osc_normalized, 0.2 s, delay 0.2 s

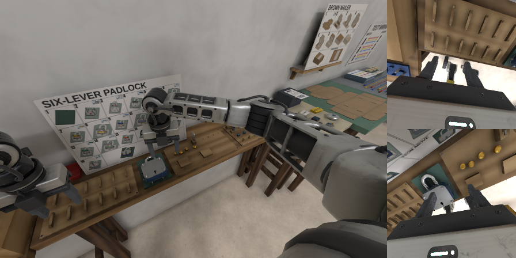R 488 -92 79, 0 1 -100, -22 -98 -1, 76. L 412 208 92, 0 0 -100, 6 -100 0, 61. Base. Camera 117 -36 489, 70 -32 -64, -42 -91 0

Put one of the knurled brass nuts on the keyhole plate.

[0.075, -0.202, 0.019, -0.009, 0.008, -0.269, 0.54, 0.000, 0.000, 0.000, 0.000, 0.000, 0.000, -0.12, 0.000, 0.000, 0.000]
